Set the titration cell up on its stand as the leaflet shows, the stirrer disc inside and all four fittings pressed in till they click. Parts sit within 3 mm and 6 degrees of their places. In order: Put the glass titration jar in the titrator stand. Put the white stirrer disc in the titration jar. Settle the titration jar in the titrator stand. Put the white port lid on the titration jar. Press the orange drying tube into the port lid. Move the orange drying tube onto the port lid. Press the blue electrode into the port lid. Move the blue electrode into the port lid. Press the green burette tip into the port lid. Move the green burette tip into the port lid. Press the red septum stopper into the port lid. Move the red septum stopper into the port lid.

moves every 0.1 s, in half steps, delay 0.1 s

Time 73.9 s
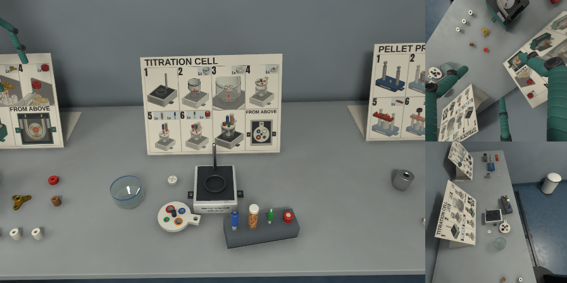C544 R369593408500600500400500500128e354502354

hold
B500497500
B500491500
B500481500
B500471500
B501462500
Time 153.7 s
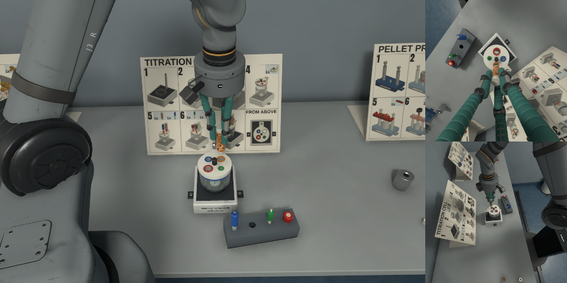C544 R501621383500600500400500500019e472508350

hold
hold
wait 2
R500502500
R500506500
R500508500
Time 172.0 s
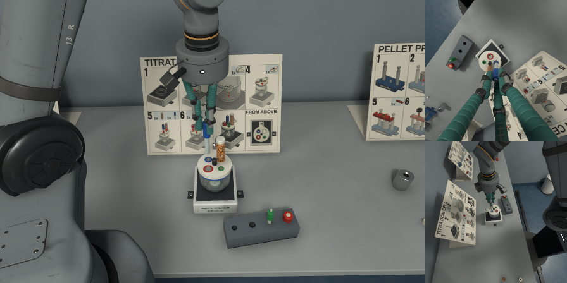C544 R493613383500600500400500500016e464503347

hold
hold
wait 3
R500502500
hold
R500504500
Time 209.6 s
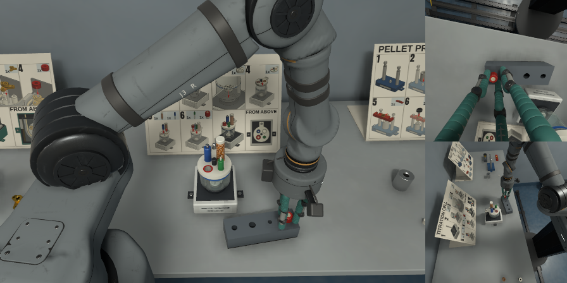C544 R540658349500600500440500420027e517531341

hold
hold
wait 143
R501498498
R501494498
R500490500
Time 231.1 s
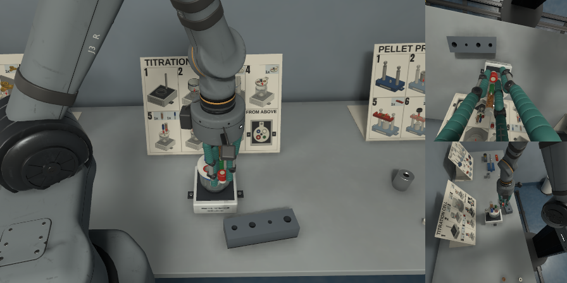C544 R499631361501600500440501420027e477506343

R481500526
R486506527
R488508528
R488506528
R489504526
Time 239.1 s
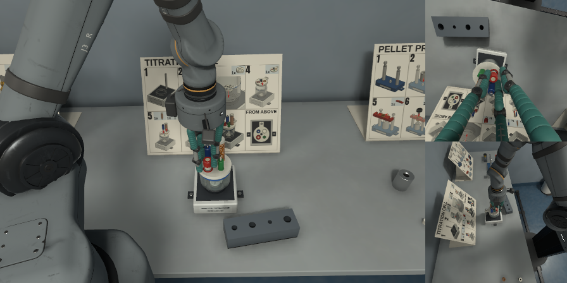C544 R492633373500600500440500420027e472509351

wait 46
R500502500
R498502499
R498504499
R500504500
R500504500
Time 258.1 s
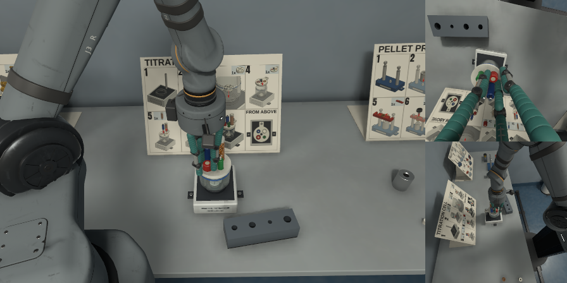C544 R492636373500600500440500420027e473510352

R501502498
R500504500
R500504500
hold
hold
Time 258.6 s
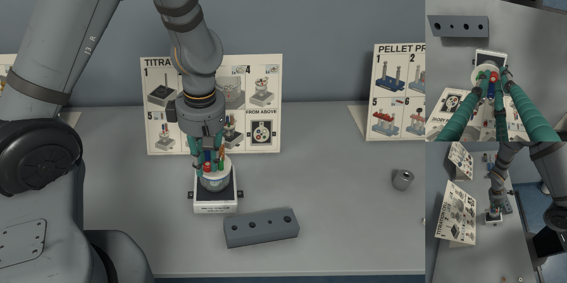C544 R492637372500600501440501420027e473511352

R500504500
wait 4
R500504500498500501514
R500504500498500501506
R500502500500500500500
hold
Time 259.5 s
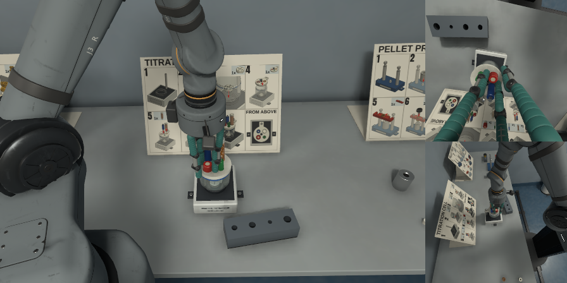C544 R492637372500600500440500420033e473511353

hold
hold
hold
R502496501
R502490501
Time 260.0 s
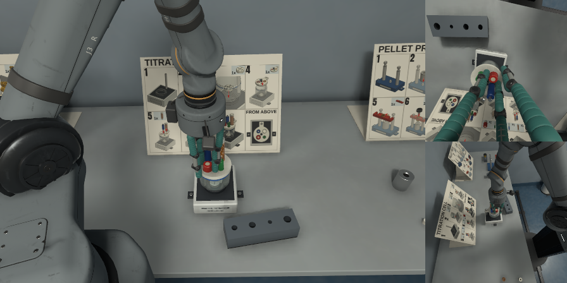C544 R492637372500600500440500420033e473511352

R500480500
R500470500
R499464498
R491464494
R477472485
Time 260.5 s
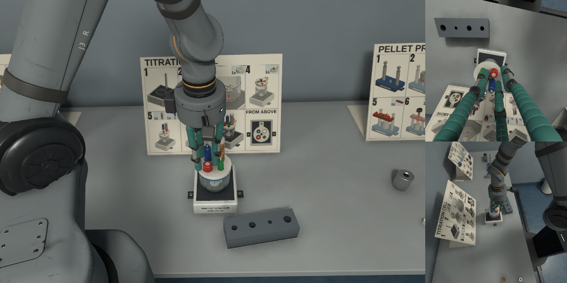C544 R492630372500600500440500420033e470507349

R465482478500500500540
R456488470500500500540
R455490467498500501540
R456492465498500501540
R456492465500500500540e460490473
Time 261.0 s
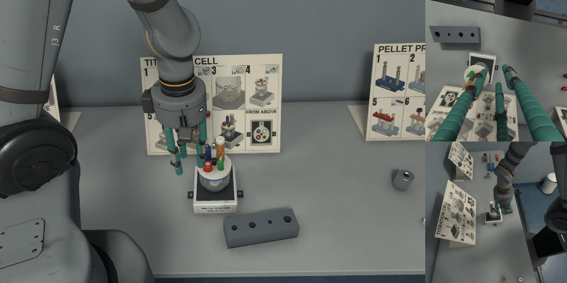C544 R481625365500600500440500420048e462501343

R457492468500500500540
R456490470498500499540e458494472
R458492470498500499540
R458494470498500501540e458496472
R458494472499500502540
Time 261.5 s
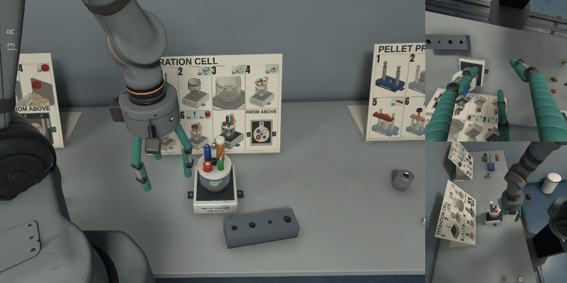C544 R470623356501600500439501420092e451498334

R456492470e459494468
R462492473
R466494478498500499500
R477496485e474500481
R488498492
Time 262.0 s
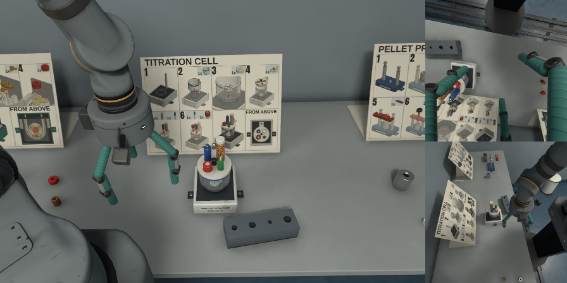C544 R459621349500600500440500420127e441497327

R495498497
hold
hold
hold
hold
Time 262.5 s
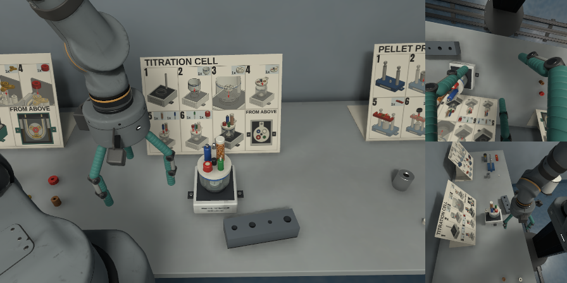C544 R458621349500600500440500420127e438497325

hold
hold
hold
hold
hold
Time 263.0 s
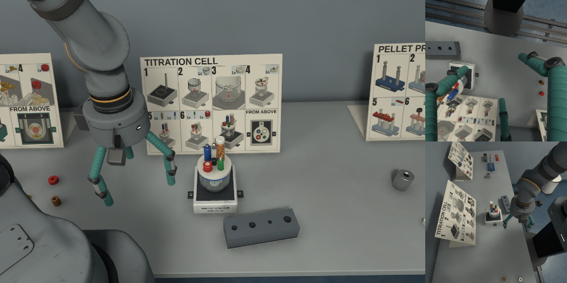C544 R458621349500600500440500420127e439497325

hold
hold
hold
hold
hold
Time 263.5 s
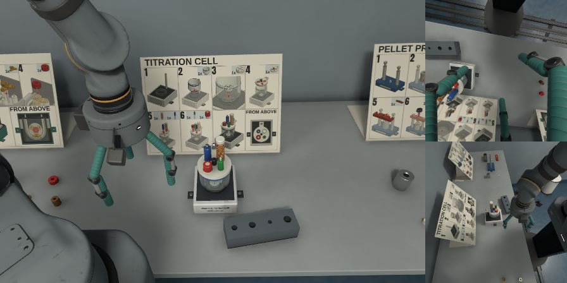C544 R458621349500600500440500420127e439497325

done
